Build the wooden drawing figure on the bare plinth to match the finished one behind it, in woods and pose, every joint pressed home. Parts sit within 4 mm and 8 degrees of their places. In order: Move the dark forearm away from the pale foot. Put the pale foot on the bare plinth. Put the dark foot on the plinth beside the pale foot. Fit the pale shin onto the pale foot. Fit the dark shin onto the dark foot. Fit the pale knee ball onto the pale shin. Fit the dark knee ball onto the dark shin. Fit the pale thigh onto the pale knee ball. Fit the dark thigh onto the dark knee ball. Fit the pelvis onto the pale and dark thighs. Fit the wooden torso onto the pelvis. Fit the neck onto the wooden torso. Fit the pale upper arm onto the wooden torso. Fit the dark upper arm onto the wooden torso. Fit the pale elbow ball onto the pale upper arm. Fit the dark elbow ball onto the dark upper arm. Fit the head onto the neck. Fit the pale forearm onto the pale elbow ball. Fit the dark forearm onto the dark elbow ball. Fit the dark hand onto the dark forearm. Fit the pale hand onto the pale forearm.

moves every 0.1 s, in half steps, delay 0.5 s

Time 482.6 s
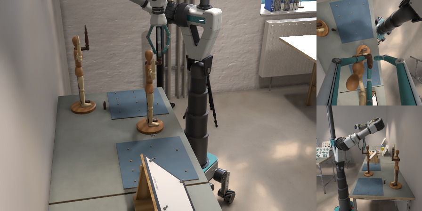C528 R502663698503600500587498451033t500477699i520512699m480511699e436589762

R450476514500498500500e482512553
R421508524500496500500
R402532532500494502500
R391552538500492502500
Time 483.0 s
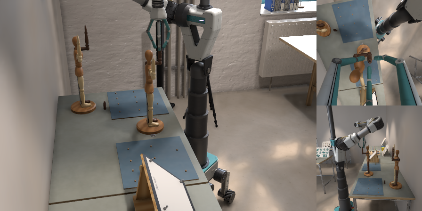C528 R501653698502600500587498451033t500477699i520512699m480511699e437585764

R392562540500492502500
R394568542498492502500e469578596
R397572544498492502500e477578597
R399576545501492504500e483576595
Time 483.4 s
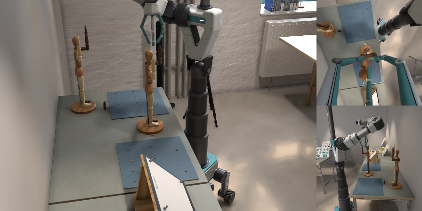C528 R489652702503600500588497453033t500477699i520512699m480511699e433590774

R403580544501490504500e490574590
R405582544501490504500e496572589
R407586543500490502500e502570587
R411590545500492502500e507566582
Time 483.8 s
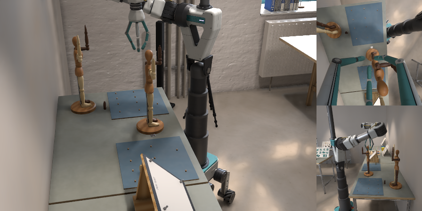C528 R470664709503600499590497458033t500477699i520512699m480511699e427603790

R415594544498492502500e512560579
R419598543499490504500
R423602542499490504500
R429606541499490504500
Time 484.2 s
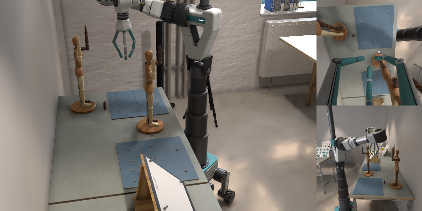C528 R453678717502600500593498463033t500477699i520512699m480511699e426615804

R435610540500492502500
R442614536500492502500
R448620533500492502500
R457624529499492504500
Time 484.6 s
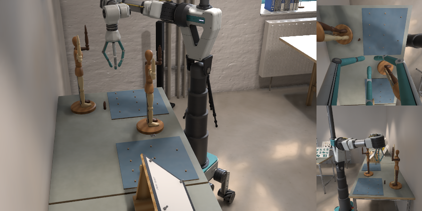C528 R440693724502600500595498467033t500477699i520512699m480511699e428623813

R464626524499492504500
R475624517498492502500e500524498
R484616511498494502500e496520489
R493596507498494502500e495516485
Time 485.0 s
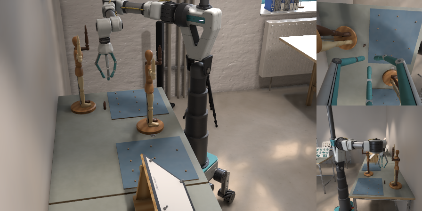C528 R428713730502600500596498472033t500477699i520512699m480511699e430630821

R499570504
R501540504
hold
hold
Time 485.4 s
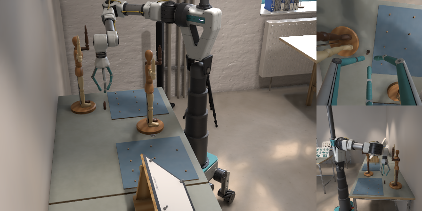C528 R421737734501600500597499477033t500477699i520512699m480511699e430636821

hold
R504516499i500499500
R504534499t500502500i497498499m503498499
R504546499t500509497i488493496m512493496
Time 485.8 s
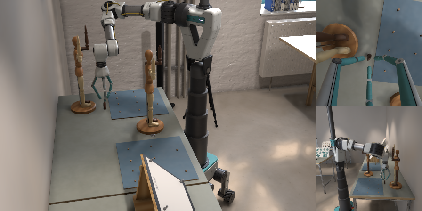C528 R420747735500600500598500479033t500477699i520512699m480511699e429638819

R504546499t500502499i497498499m504498499
R504544501t500498502i503502502m497502502
R504538501
R502532502t500498501
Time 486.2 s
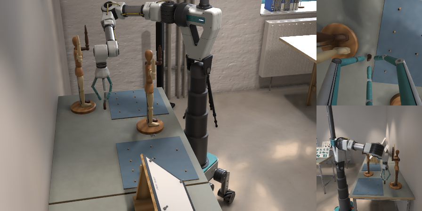C528 R420749735500600500598500479033t500477699i520512699m480511699e429638819

R502524500
hold
R504504499
hold
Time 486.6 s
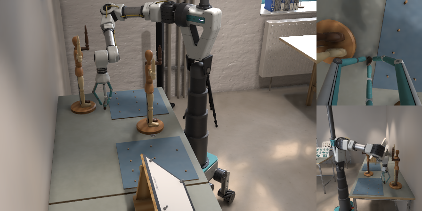C528 R421757735500600500598500479027t500479699i517510699m483510699e428641816

hold
hold
Rt500505500i495497500m505497500
hold
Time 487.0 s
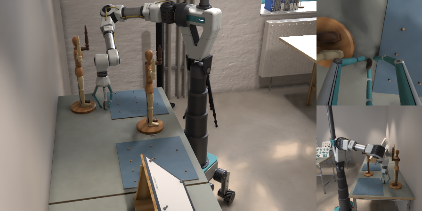C528 R420761735500600499598500479030t500478699i519511700m482511700e428642814

Rt500505500i495497500m505497500
Rt500505500i495497500m505497500
Rt500505500i495497500m505497500
Rt500505500i495497500m505497500
Rt500503499i496497498m504498498
Rt500507497i490494495m510494495
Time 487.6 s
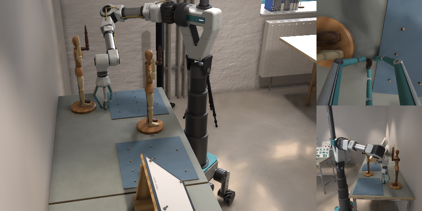C528 R420761735500600499598500479022t500482699i515509700m485508700e428642814

Rt500511495i484491493m515491493
Rt500512495i484491493m516491493
Rt500511496
Ri484490493
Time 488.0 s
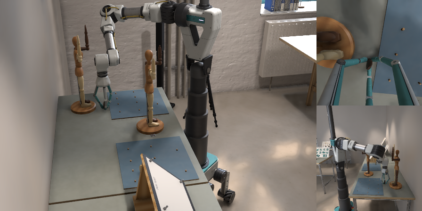C528 R420761735500600499598500479013t500487700i511507700m489506700e428642814

hold
Rm516492494
hold
hold
